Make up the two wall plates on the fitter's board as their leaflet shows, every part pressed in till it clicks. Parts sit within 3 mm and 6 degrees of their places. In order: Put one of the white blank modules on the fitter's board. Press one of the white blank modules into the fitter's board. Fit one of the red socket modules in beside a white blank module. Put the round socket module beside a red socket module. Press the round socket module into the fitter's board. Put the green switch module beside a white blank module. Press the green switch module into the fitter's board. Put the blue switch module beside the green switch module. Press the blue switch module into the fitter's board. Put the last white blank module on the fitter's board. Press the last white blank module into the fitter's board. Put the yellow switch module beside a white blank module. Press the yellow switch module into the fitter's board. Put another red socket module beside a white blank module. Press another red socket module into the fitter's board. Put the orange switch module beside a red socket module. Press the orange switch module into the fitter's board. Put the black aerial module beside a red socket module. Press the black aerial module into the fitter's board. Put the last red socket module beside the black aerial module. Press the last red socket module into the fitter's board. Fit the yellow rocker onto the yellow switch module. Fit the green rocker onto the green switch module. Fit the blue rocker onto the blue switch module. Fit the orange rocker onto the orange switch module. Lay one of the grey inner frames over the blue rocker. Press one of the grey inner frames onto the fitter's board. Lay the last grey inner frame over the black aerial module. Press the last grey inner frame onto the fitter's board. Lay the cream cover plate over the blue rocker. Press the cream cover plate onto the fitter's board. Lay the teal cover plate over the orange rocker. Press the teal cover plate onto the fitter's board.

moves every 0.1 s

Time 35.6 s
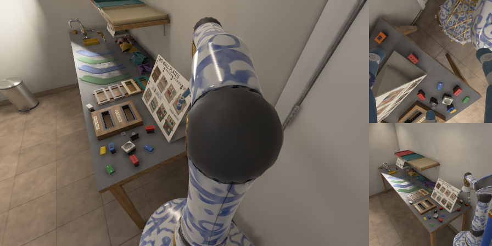C545 R515597358500600499422500437142t500418647i571541647m429541647e513533277 E461545

hold
R500497500
R500491500e500492500
R500484500e500483500
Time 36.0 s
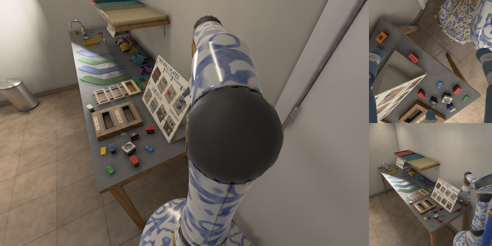C545 R515596358500600499422500437142t500418647i571541647m429541647e513534277 E461545

R500478500e500478500
R500474500e500479500
R500476500e500480500
R500480500e500480500
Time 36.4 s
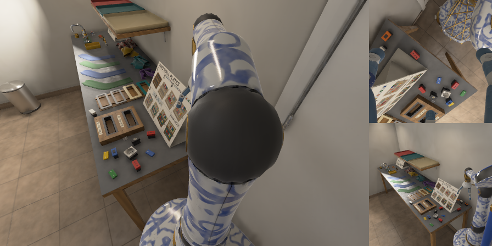C545 R515595358500600499422500437142t500418647i571541647m429541647e513534277 E461545

R500480500e500480500
R500480500e500480500
R500480500e500480500
R500483500e500480500
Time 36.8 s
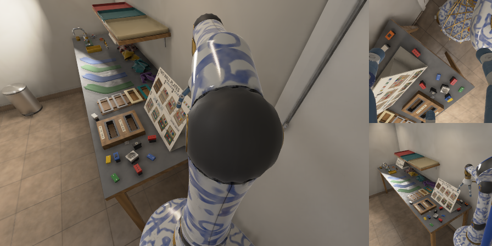C545 R515595358500600499422500437142t500418647i571541647m429541647e513534277 E461545

R500489500e500482500
hold
hold
hold
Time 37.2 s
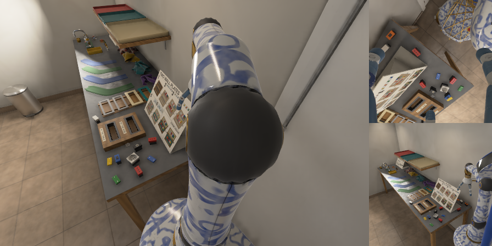C545 R515597358500600499422500437142t500418647i571541647m429541647e513533277 E461545

hold
hold
B502501498
B509504493
B519509485
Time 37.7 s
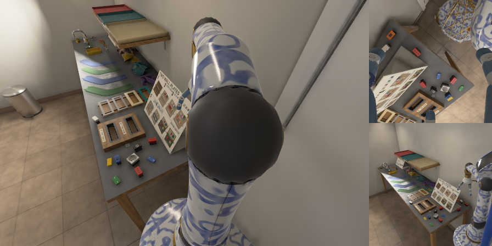C545 R515597358500600499422500437142t500418647i571541647m429541647e512533277 E461545

B529513477
B535515472
R500500501 B539517469
B540518468
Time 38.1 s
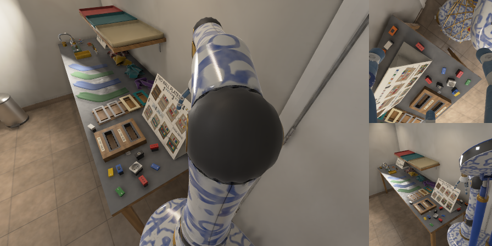C545 R515597358500600499422500437142t500418647i571541647m429541647e512533277 E461545

B539517469
B533514473
B525511480
B515507488
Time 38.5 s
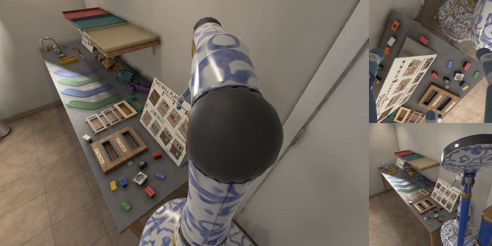C545 R515597358500600499422500437142t500418647i571541647m429541647e513533276 E461545

hold
hold
hold
hold
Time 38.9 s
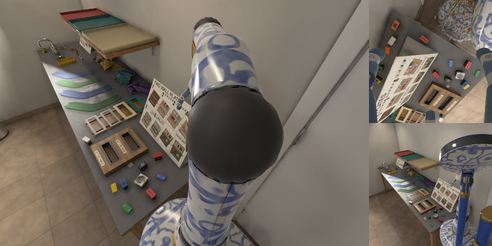C545 R515597358500600499422500437142t500418647i571541647m429541647e513533277 E461545

hold
hold
Rt500500499i498499500m502499500
Ri486492505m514492505
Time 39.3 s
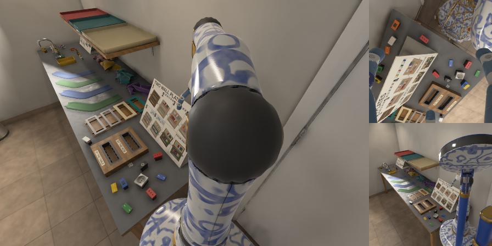C545 R515597358500600499422500437142t500418646i569540647m431540647e513533277 E461545

Rt500501499i481489505m519489505
Rt500503500i481489505m519489505
Rt500504501i481489503m519489503
Rt500505501i481489501m519489501
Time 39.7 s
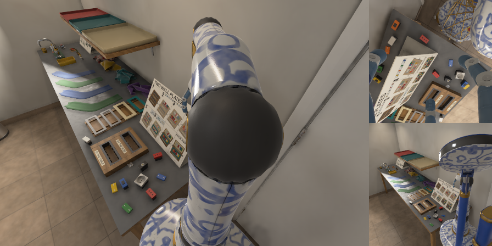C545 R515597358500600499422500437107t500422646i546527653m454527653e513533277 E461545

Rt500506501i481489500m519489500
Rt500507500i481489498m519489498
Rt500509500i482489497m518489497
Rt500509499i483490496m517490496
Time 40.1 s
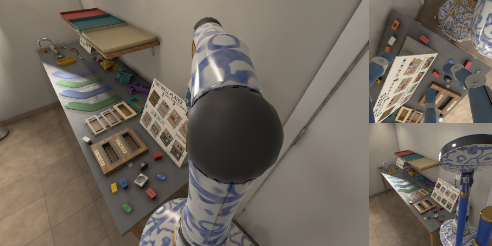C545 R515597358500600499422500437066t500432647i524513651m476513651e513533277 E461545

Ri485491496m515491496
Rt500503500i487493496m513493496
R500500501500501500500
R500500503500504499500
